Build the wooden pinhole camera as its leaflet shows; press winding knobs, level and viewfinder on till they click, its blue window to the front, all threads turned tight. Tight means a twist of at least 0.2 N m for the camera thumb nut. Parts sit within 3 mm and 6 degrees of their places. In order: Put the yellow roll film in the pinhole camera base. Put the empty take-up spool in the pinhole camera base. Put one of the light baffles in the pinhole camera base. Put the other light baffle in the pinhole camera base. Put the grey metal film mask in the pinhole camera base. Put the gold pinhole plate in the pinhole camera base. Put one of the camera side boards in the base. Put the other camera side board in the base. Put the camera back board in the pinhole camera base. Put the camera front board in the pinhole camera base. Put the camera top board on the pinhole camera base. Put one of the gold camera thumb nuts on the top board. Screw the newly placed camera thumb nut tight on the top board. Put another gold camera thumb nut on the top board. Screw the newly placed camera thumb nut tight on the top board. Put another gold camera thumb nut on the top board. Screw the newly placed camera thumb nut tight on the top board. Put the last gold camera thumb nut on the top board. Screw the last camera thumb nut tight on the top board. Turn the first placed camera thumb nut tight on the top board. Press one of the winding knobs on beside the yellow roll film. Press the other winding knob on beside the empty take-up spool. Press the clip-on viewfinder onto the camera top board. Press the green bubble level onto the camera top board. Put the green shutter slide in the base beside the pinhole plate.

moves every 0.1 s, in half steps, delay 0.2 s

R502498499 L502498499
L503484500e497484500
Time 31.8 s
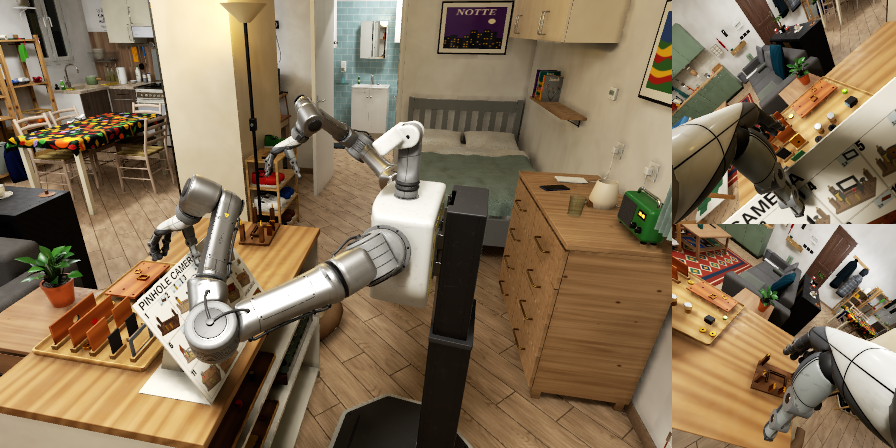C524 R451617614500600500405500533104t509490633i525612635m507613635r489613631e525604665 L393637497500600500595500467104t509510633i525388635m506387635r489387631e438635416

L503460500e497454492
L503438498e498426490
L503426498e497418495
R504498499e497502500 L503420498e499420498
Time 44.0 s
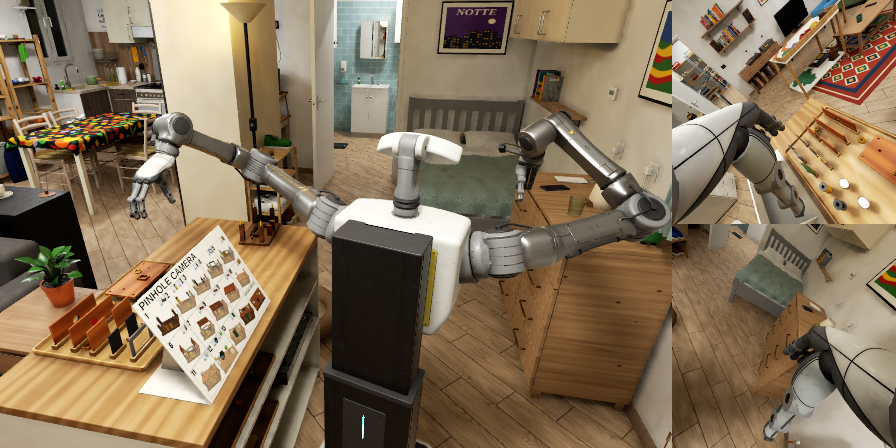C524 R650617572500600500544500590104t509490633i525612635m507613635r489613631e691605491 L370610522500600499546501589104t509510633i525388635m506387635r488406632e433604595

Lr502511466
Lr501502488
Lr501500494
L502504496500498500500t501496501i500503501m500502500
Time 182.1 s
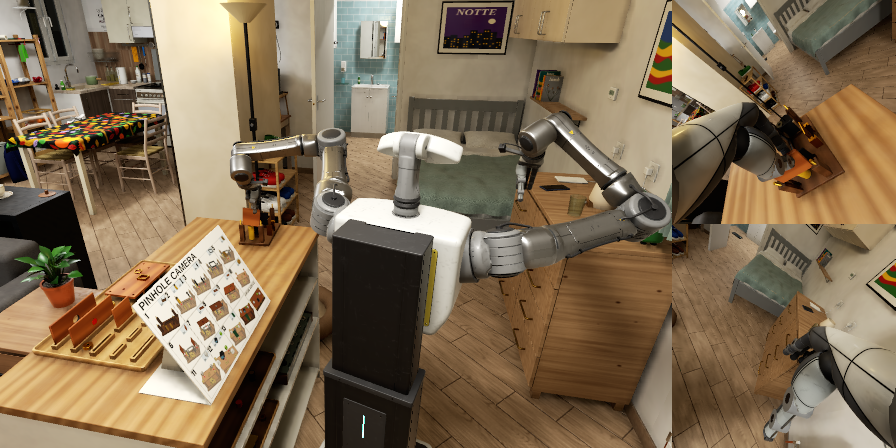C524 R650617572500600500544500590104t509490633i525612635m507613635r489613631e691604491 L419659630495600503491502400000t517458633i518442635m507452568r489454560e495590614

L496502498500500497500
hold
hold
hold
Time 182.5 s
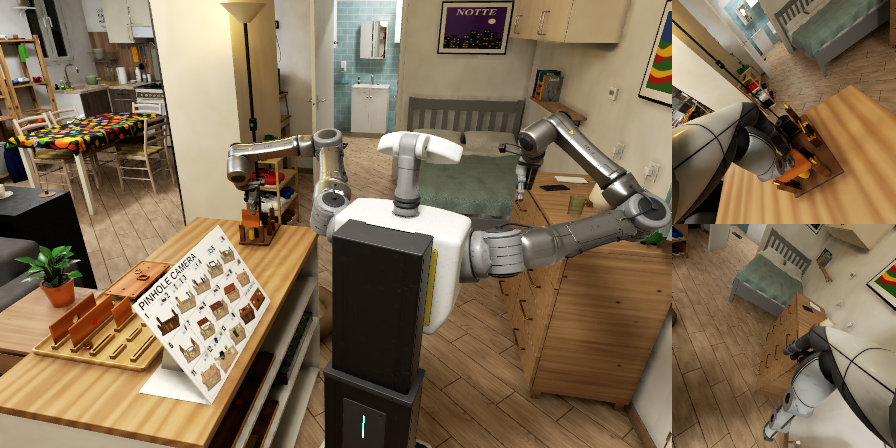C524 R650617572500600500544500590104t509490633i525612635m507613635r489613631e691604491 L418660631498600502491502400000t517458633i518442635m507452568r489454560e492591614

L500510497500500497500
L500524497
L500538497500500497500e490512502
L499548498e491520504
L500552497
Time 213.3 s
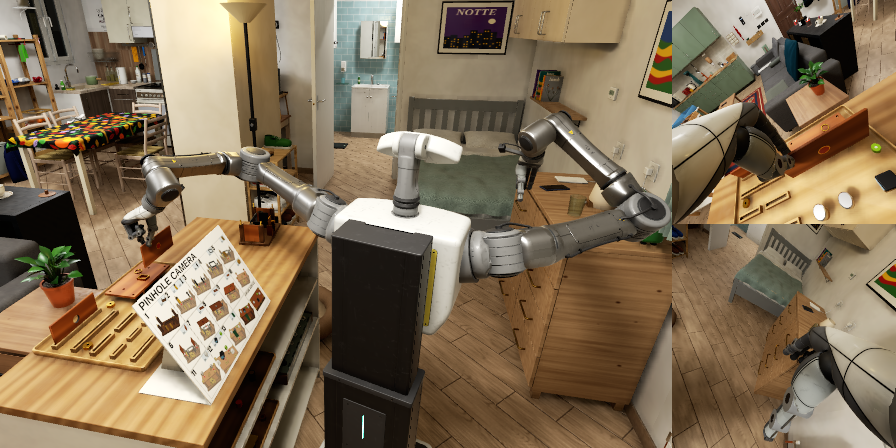C524 R650617572500600500544500590104t509490633i525612635m507613635r489613631e691604491 L353647538498600504599502484000t517458633i518442635m507452568r489454560e429600590

L552498603503498498500t503470486
L553498600t503470486
L553498600502498499500t503470485
L553498600503498500500t503470485
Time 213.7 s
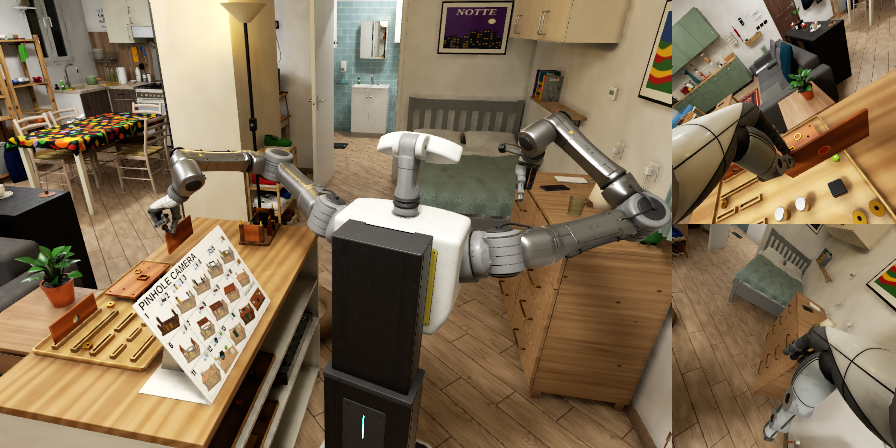C524 R650617572500600500544500590104t509490633i525612635m507613635r489613631e691604491 L364647560499600506599502485000t517458633i518442635m507452568r489454560e447605604

L553498600504500499500t503470485
L553498600504500499500t503470486
L553498600t503470486
L553498600502498499500t503470485
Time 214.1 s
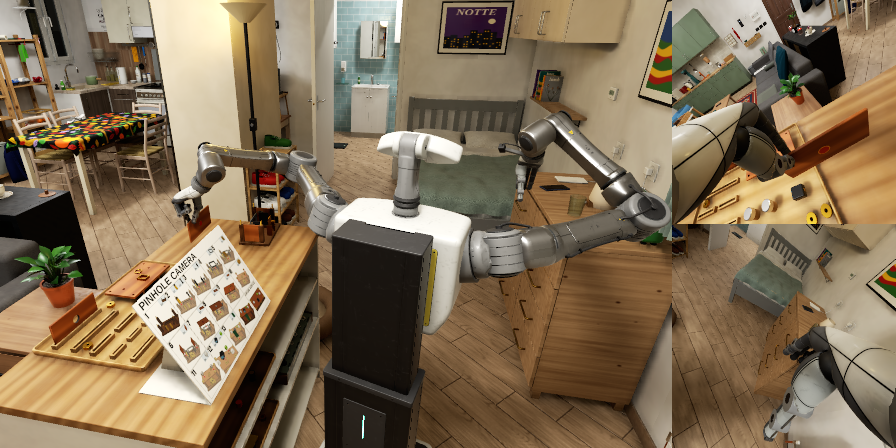C524 R650617572500600500544500590104t509490633i525612635m507613635r489613631e691604491 L375647581498600507599503486000t517458633i518442635m507452568r489454560e467610613

L553498600502498499500t503470485
L553498600504498499500t503470485
L553498600t503470486
L553496600t503470486
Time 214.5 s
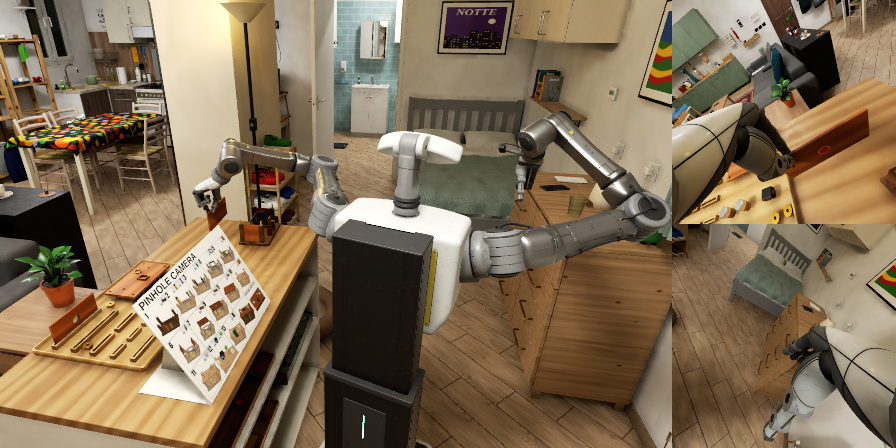C524 R650617572500600500544500590104t509490633i525612635m507613635r489613631e691604491 L386647602499600508599502488000t517458633i518442635m507452568r489454560e486615617

L553498600503500500500t503470485
L553498600t503470485
L549500595503498500500t503470485
L541502579t503470485
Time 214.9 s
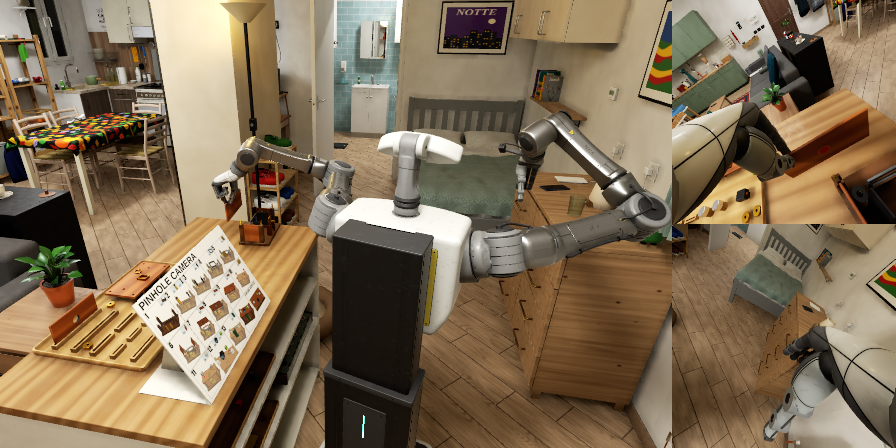C524 R650617572500600500544500590104t509490633i525612635m507613635r489613631e691604491 L396647623498599510599503488000t517458633i518442635m507452568r489454560e501620617

L530508557t503470486
L515514529502500499500t503470486
L504516509t503470486
L499510498t503470485
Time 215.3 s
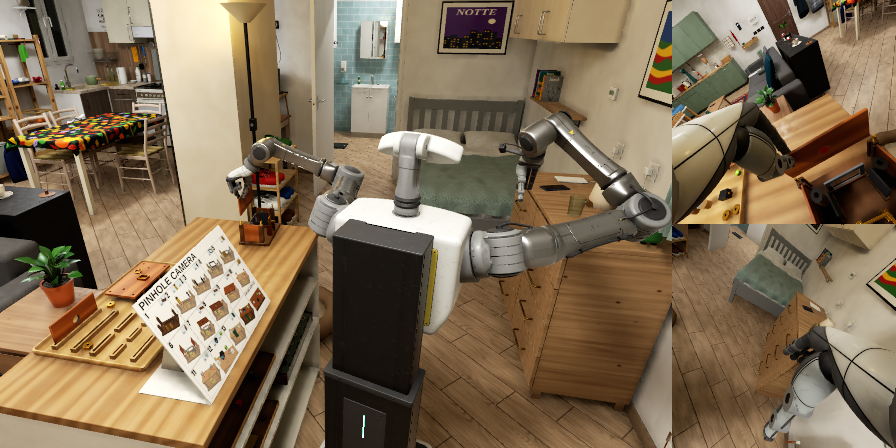C524 R650617572500600500544500590104t509490633i525612635m507613635r489613631e691604491 L404648638498599510599503489000t517458633i518442635m507452568r489454560e509624616

Lt503470485
Lt503470485
L500498497t503470485
L500500497t502470486
L499504498503498500500t502470486
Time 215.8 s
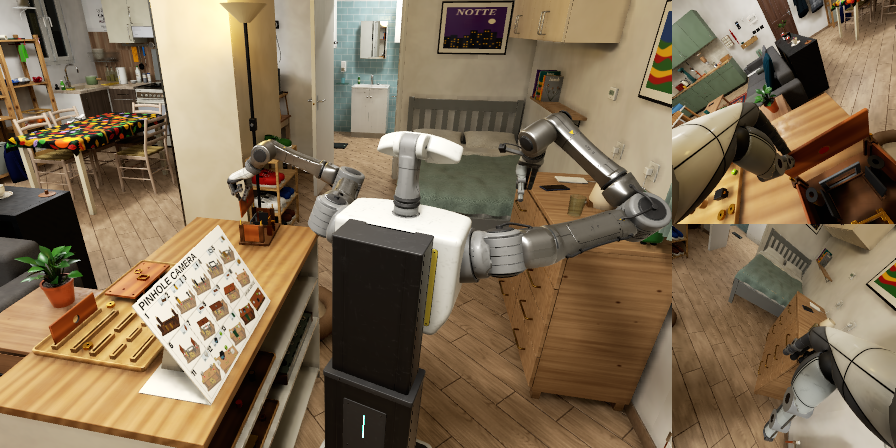C524 R650617572500600500544500590104t509490633i525612635m507613635r489613631e691604491 L404650639498599511599503489000t517458633i518442635m507452568r489454560e510626616

L497506500t502470486
L497508500t502470486
L499510498t502470485
L500512497t502470485
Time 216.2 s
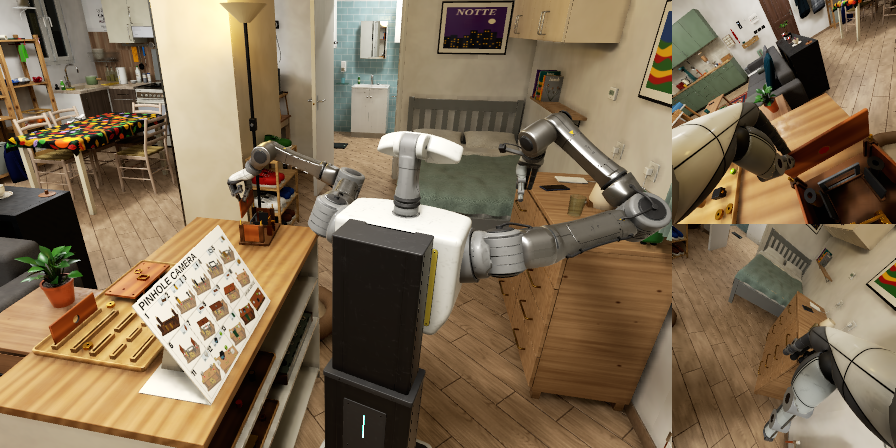C524 R650617572500600500544500590104t509490633i525612635m507613635r489613631e691604491 L404651639498599512599503490000t517458633i518442635m507452568r489454560e510626616

L500510497t502470485
L499510498t502470486
L499510498t502470486
L499508498t502470486e504502499
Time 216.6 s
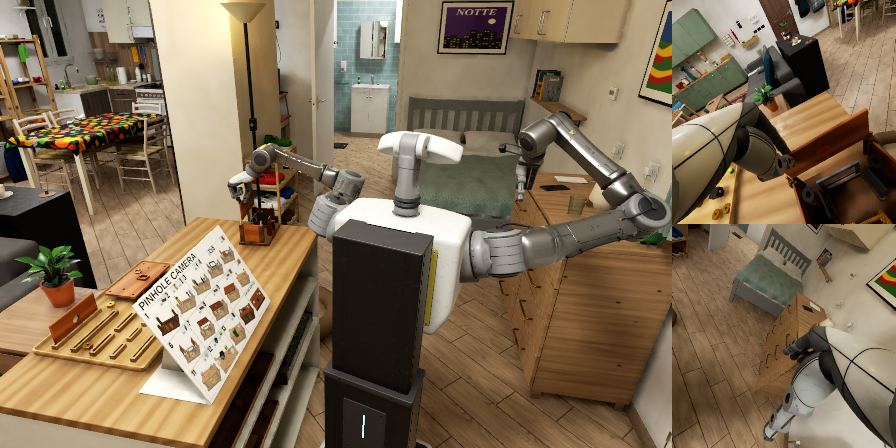C524 R650617572500600500544500590104t509490633i525612635m507613635r489613631e691604491 L404654639498599512599503490000t517458633i518442635m507452568r489454560e510628616

L500506497t502470486
L500506497t502470485
L500506497t502470485
L499506496t502470485
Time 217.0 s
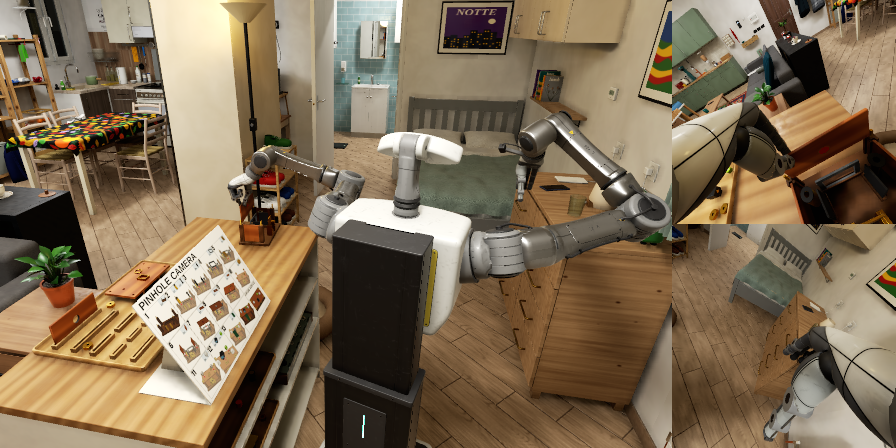C524 R650617572500600500544500590104t509490633i525612635m507613635r489613631e691605491 L404656639498599512599503490000t517458633i518442635m507452568r489454560e511629616

Lt502470486
L499502496t502470486i506531483
L499500496497500500500t502470486
L500502497t502470486
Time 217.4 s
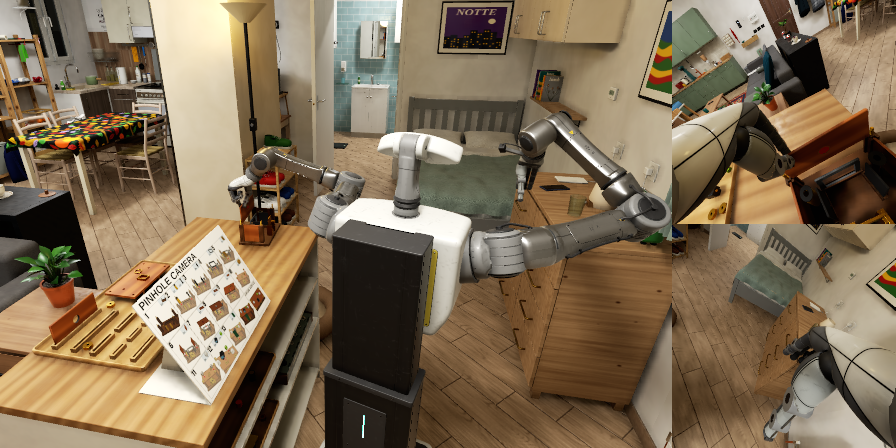C524 R650617572500600500544500590104t509490633i525612635m507613635r489613631e691604491 L404657639498599512599503490000t517458633i518442635m507452568r489454560e511630615

L500500500497500500500t503470486
L501502502497500500500t503470486
L500502503496500501500t503470486
L500506503t503470486
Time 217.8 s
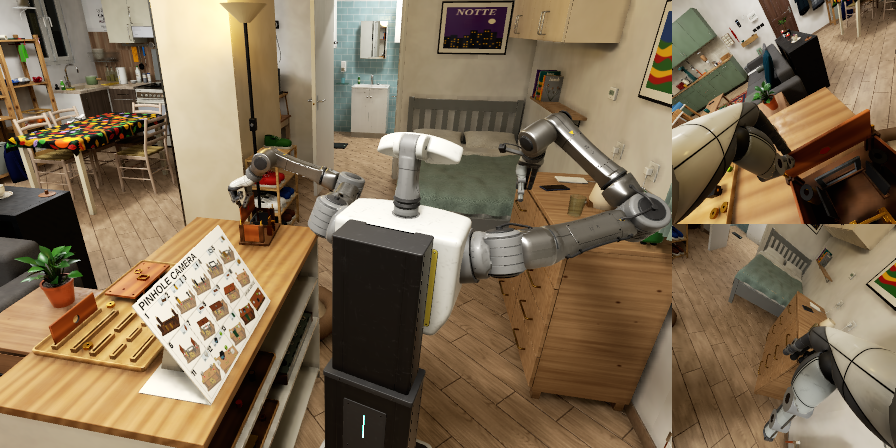C524 R650617572500600500544500590104t509490633i525612635m507613635r489613631e691605491 L404658639498600510599503490000t517458633i518442635m507452568r489454560e510630615

L500506503498500501500t503470486
L500504500498500501500t503470486
Lt503470486
Lt503470486
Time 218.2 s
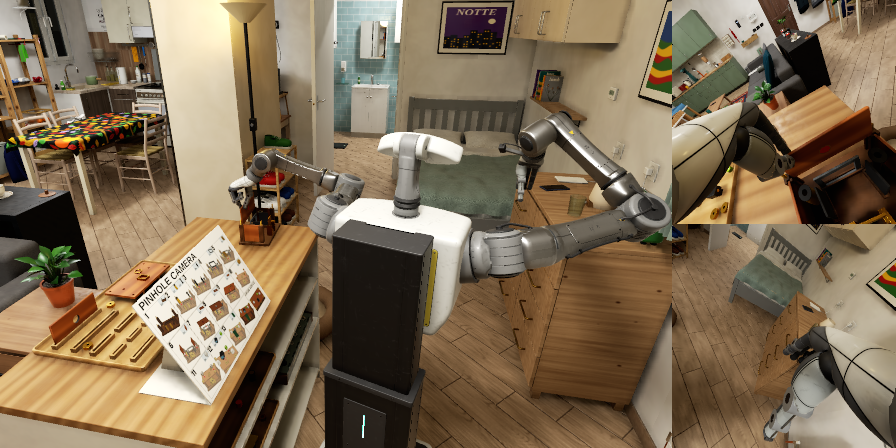C524 R650617572500600500544500590104t509490633i525612635m507613635r489613631e691605491 L404659640498600508599503490000t517458633i518442635m507452568r489454560e510632615

Lt503470486
L500496497t503470486
L500486497t503470486
L500472497t503470486
L499466496t503470486
L499466496497498500500t503470486
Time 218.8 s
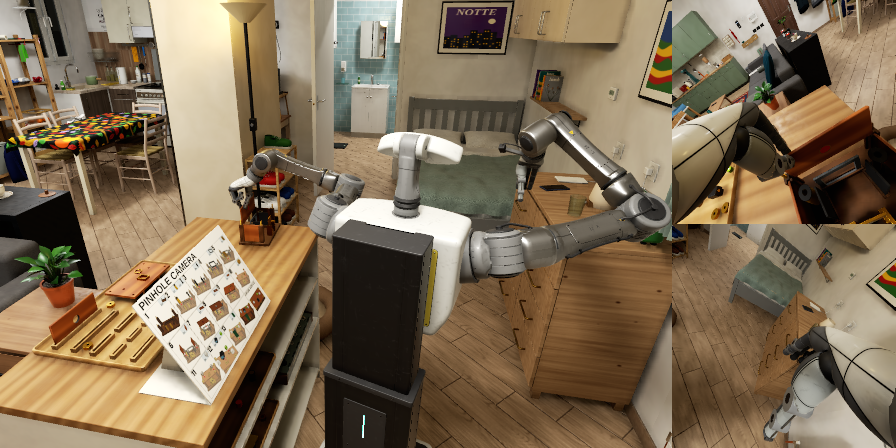C524 R650617572500600500544500590104t509490633i525612635m507613635r489613631e691605491 L404659640497600507599503490000t517458633i518442635m507452568r489454560e510632615

L498468494t503470486
L498470494498496501500t503470486
Lt503470486
L500492497t503470486
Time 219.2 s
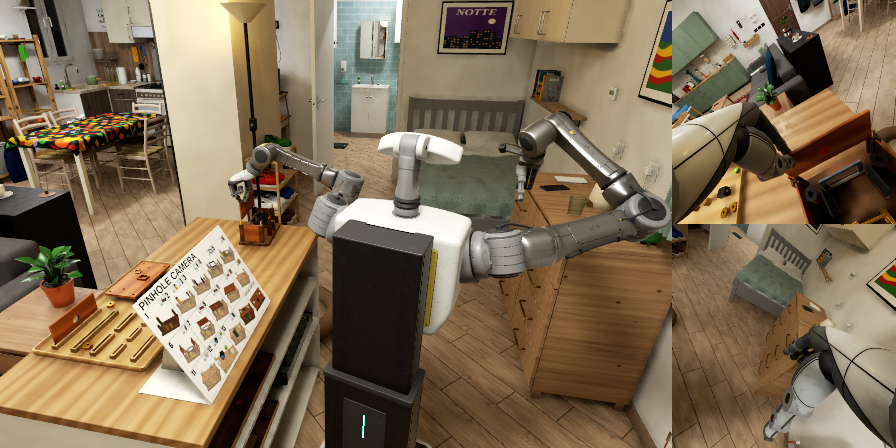C524 R650617572500600500544500590104t509490633i525612635m507613635r489613631e691604491 L404652639497600506600503491000t517458633i518442635m507452568r489454560e509628616

Lt503470486
Lt503470486
L499498496502500499500t503470486
L499502496506500498500t503470486
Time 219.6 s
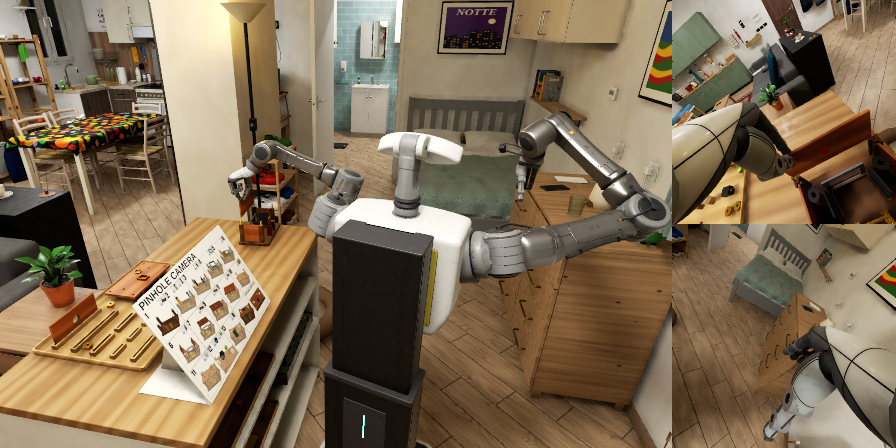C524 R650617572500600500544500590104t509490633i525612635m507613635r489613631e691604491 L404650639497600505600504492000t517458633i518442635m507452568r489454560e509627616

L498506494510500498500t503470486
L499508496t503470486
L500510497t503470486
L500510497t503470486
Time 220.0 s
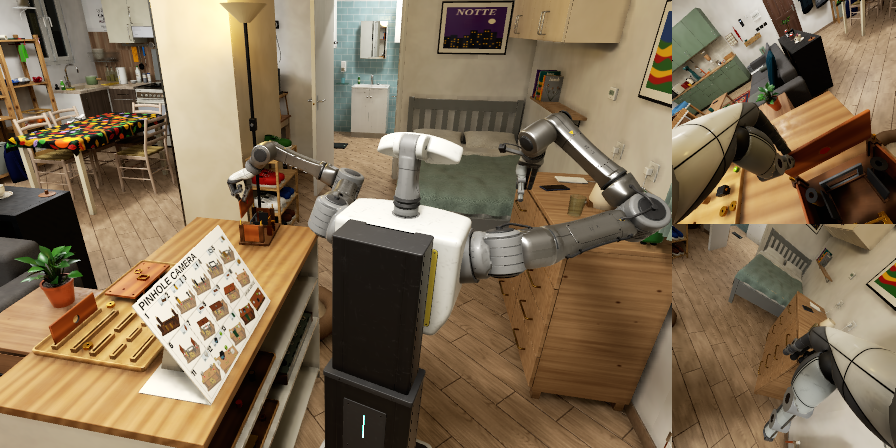C524 R650617572500600500544500590104t509490633i525612635m507613635r489613631e691604491 L404651639498599510600503492000t517458633i518442635m507452568r489454560e509627616

L500510497t503470486
L500510497t503470486
L499510498t503470486
L499510498t503470486
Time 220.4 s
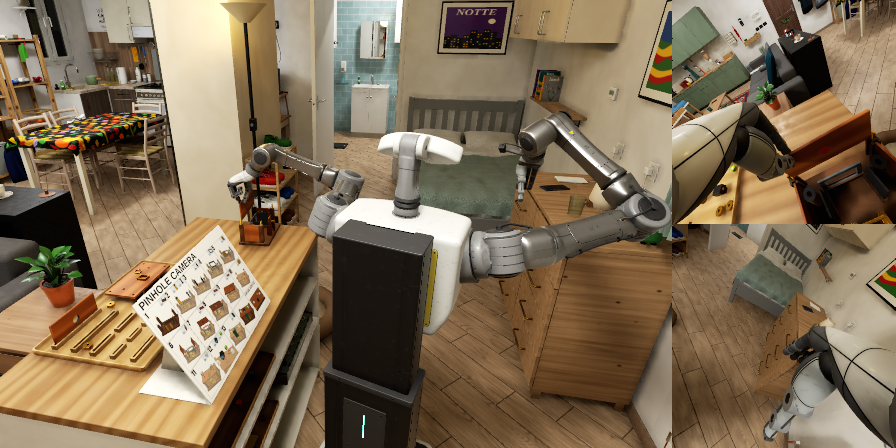C524 R650617572500600500544500590104t509490633i525612635m507613635r489613631e691604491 L404654639498599510600503492000t517458633i518442635m507452568r489454560e510628616

L499508498t503470486
L500506497t503470486
L500504497t503470486
L499504496t503470486
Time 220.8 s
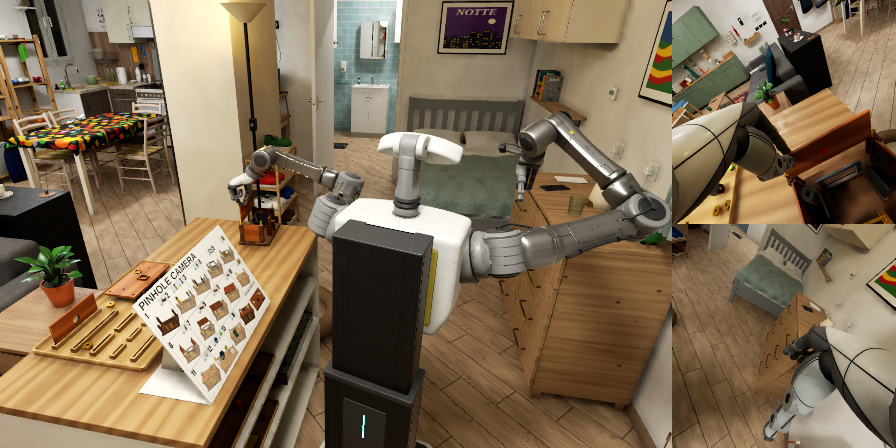C524 R650617572500600500544500590104t509490633i525612635m507613635r489613631e691604491 L404656639498599510600503492000t517458633i518442635m507452568r489454560e510630616

L499504496t503470486
L499502496t503470486
Lt503470486
L500500497497500500500t503470486
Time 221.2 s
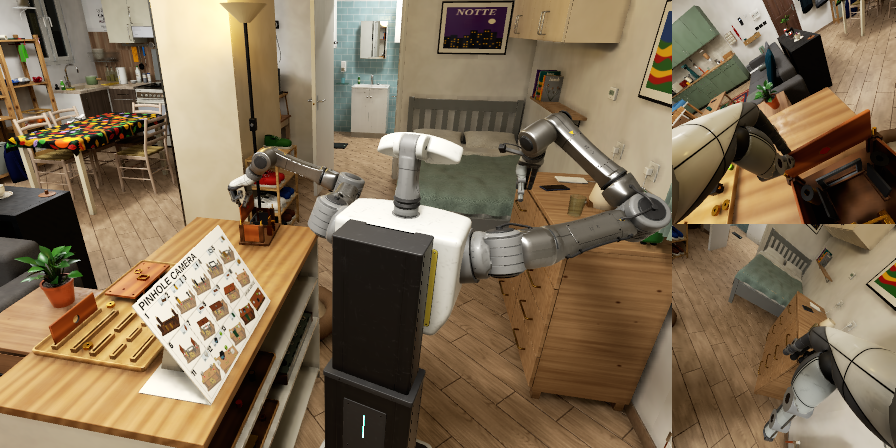C524 R650617572500600500544500590104t509490633i525612635m507613635r489613631e691604491 L404657639498599510600503492000t517458633i518442635m507452568r489454560e510631615

L500502500496500501500t503470486
L501502502496500501500t504470486
L501502502t504470486
L501504502497500500500t504470486
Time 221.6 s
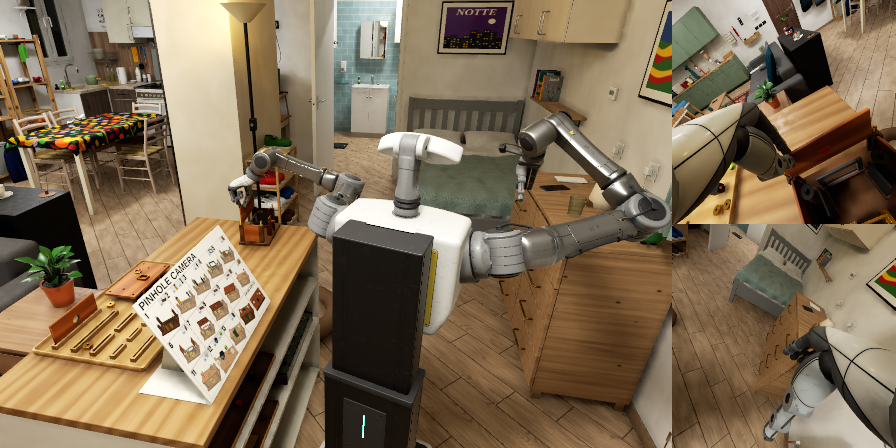C524 R650617572500600500544500590104t509490633i525612635m507613635r489613631e691604491 L404658639498600508600503492000t517458633i518442635m507452568r489454560e510631615

L500506503497500500500t504470486
Lt504470486
L499502498t504470486
Lt504470486
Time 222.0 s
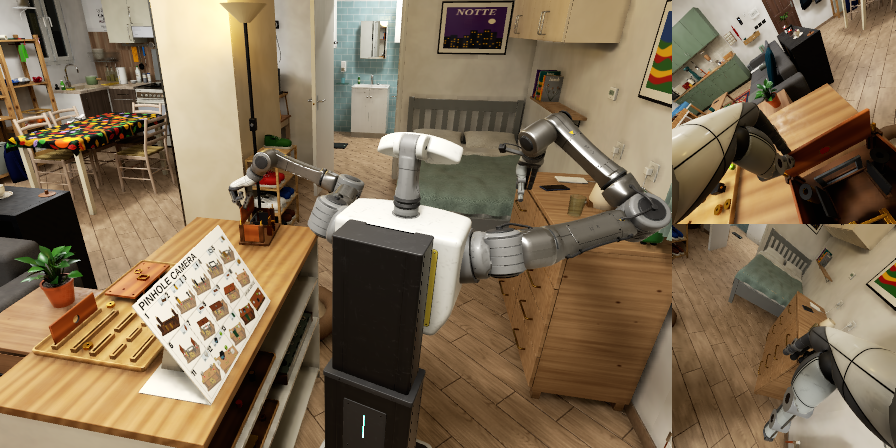C524 R650617572500600500544500590104t509490633i525612635m507613635r489613631e691604491 L404659640498600506600503492000t517458633i518442635m507452568r489454560e510633615

L500498497t504470486
L502498499t504470486e504498499
L502506499498500501500t504470486e506504498
L502516499t504470486
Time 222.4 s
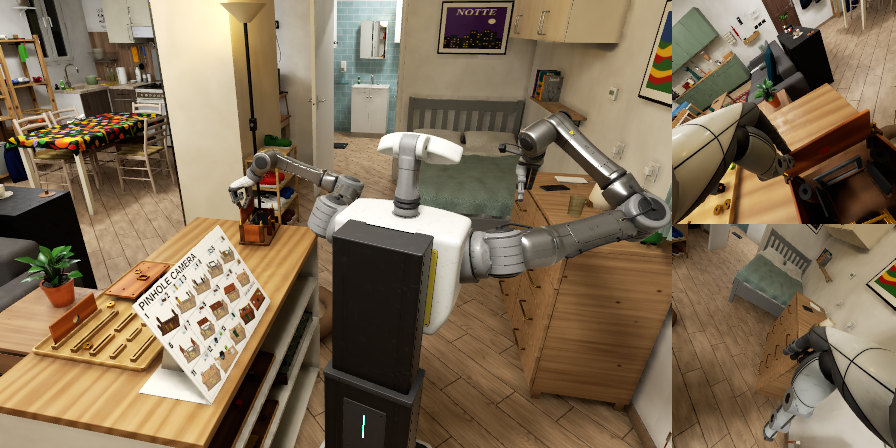C524 R650617572500600500544500590104t509490633i525612635m507613635r489613631e691604491 L404659640498600506600503492000t517458633i518442635m507452568r489454560e510633615

L502528499t504470486
L499534498t504470486
L499540498t504471486i506531483
L499542498t504471486
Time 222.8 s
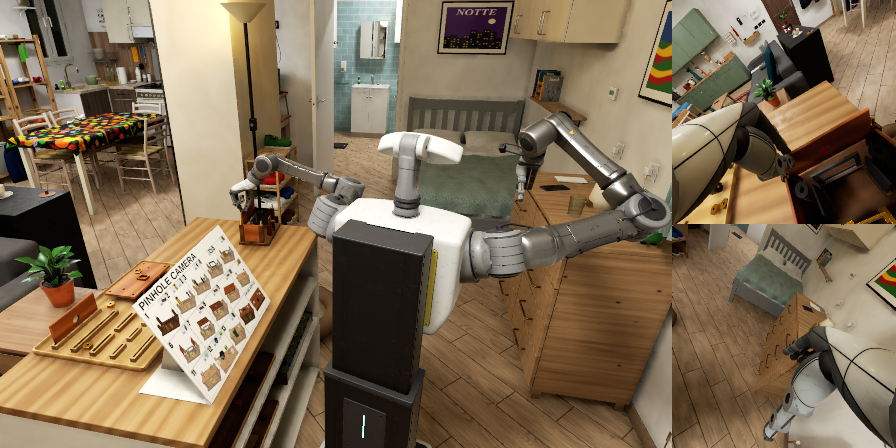C524 R650617572500600500544500590104t509490633i525612635m507613635r489613631e691604491 L405664640497600505600503492000t517458633i518442635m507452568r489454560e510635615

L500540497t504470486
L500536497t504470486
L500526497t504470486
L499516498t504470486
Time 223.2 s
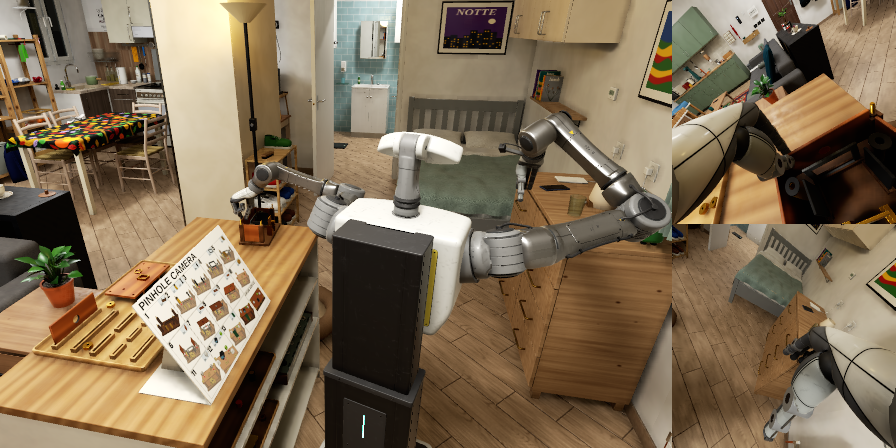C524 R650617572500600500544500590104t509490633i525612635m507613635r489613631e691604491 L404672640497600505600503492000t517458634i518442635m507452568r489454560e511640613

Lt504470486
L500500497t504470486
Lt504470486
Lt504470486
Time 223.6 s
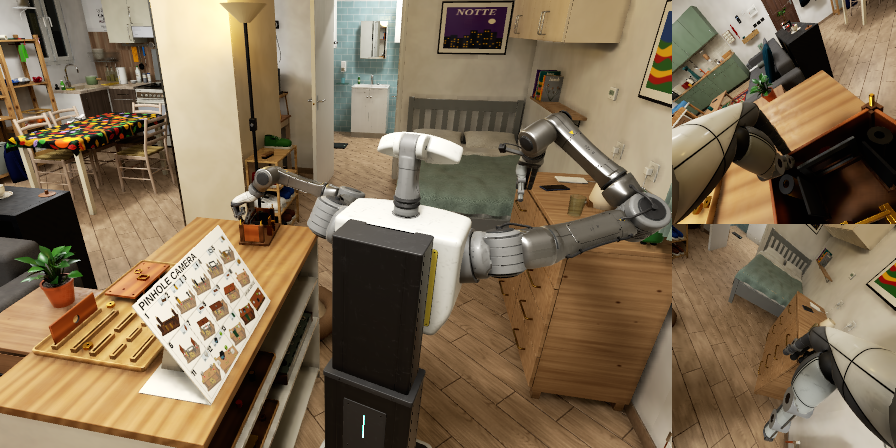C524 R650617572500600500544500590104t509490633i525612635m507613635r489613631e691604491 L404676640497600505600503492000t517458634i518442635m507452568r489454560e511643613

Lt503477490i505524488
Lt501492497i502508497
Lt500501500i500499500
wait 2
Lt500501500i500500499
Lt500502500i500498500
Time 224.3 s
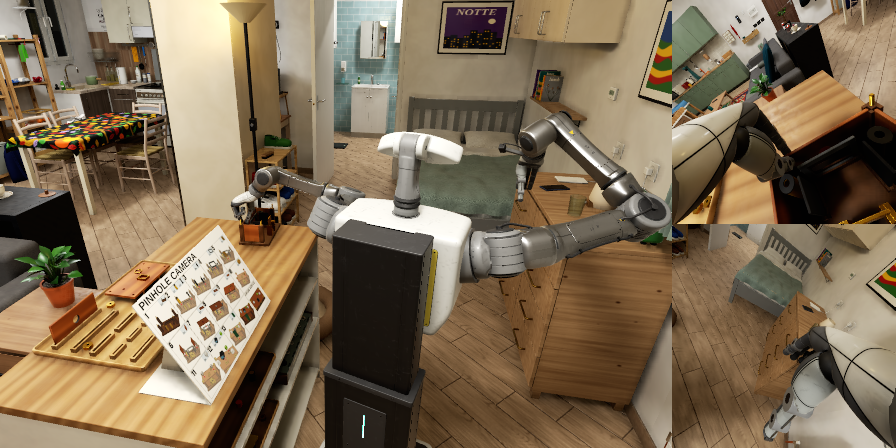C524 R650617572500600500544500590104t509490633i525612635m507613635r489613631e691604491 L404676640497600505600503492000t517460634i518440635m507452568r489454560e511643613

Lt499504500i499496500
hold
Lt500502500m500502503r500502504
L499494498i500498500m500503505r500501506
L499468498m500501507r500501507
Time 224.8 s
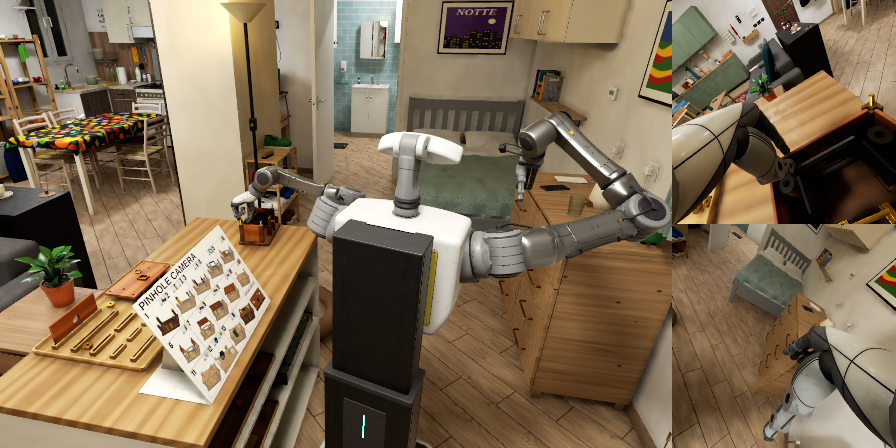C524 R650617572500600500544500590104t509490633i525612635m507613635r489613631e691604491 L404676640497600505600503492003t516463634i517437635m507452568r489454560e511643613

L500440497r500501506e501462509
L499426496m500500503r500501505e500454510
L500430497m499500502r500501503e499458508
L500456497m499500502
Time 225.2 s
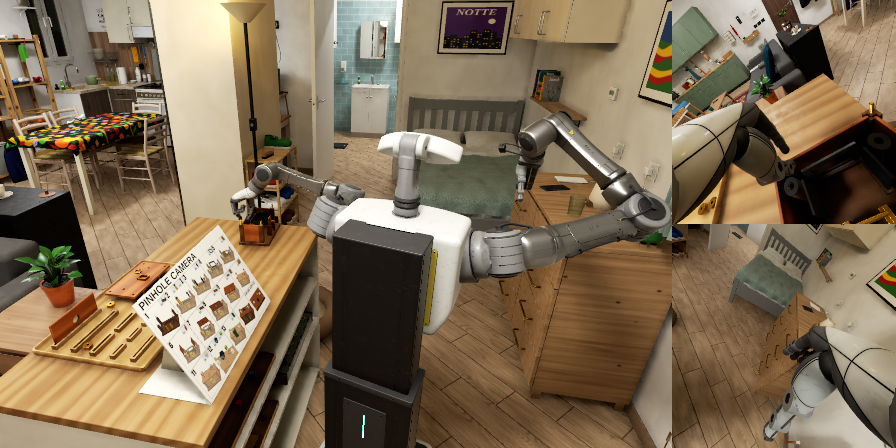C524 R650617572500600500544500590104t509490633i525612635m507613635r489613631e691604491 L404670640497600505600503492003t516464634i517435635m507454575r489456568e511639614

L499482498m500500502r500500501
Lm500500503
hold
Lm500499502
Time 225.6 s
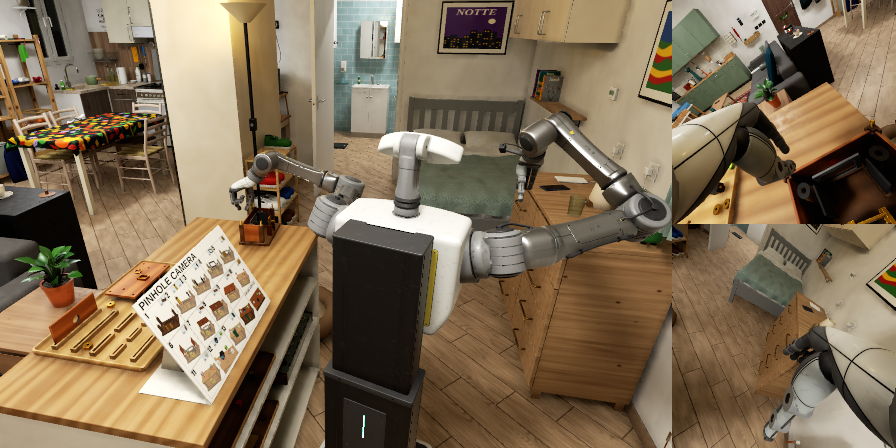C524 R650617571500600500544500590104t509490633i525612635m507613635r489613631e691604491 L404660640497600505600503492003t516464634i517435635m507454577r489457571e510633615

hold
Le506488501
Le514464502
Le517446503
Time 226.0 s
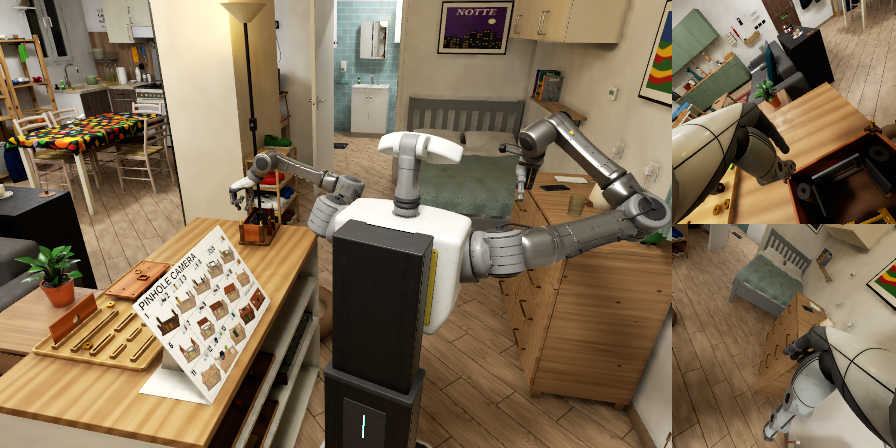C524 R650617572500600500544500590104t509490633i525612635m507613635r489613631e691604491 L404661640497600505600503492004t516464634i517435635m507453580r489456571e510633615

Le516448501
hold
hold
hold
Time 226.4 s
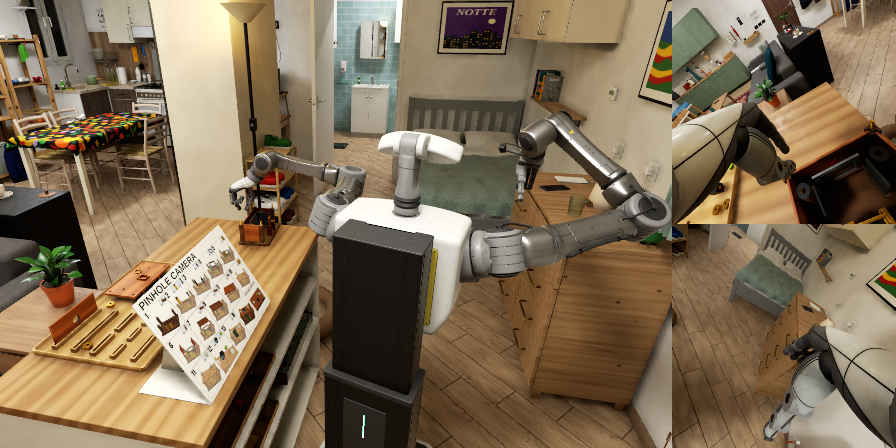C524 R650617572500600500544500590104t509490633i525612635m507613635r489613631e691604491 L404661640498600505600503492004t516464634i517435635m507453580r489456571e512624616

hold
hold
L485498471t499503500i499498500e494492502
L468498444e483484504
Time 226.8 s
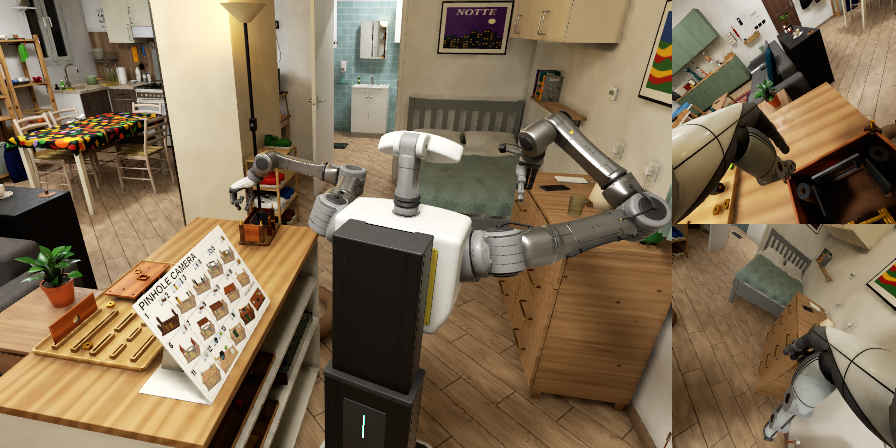C524 R650617572500600500544500590104t509490633i525612635m507613635r489613631e691604491 L404661640497600505600503492004t516464634i517435635m507453580r489456571e513623616

L451498419500502500500e466476507
L443496408i500499500
L439498401
L440498403499502498500
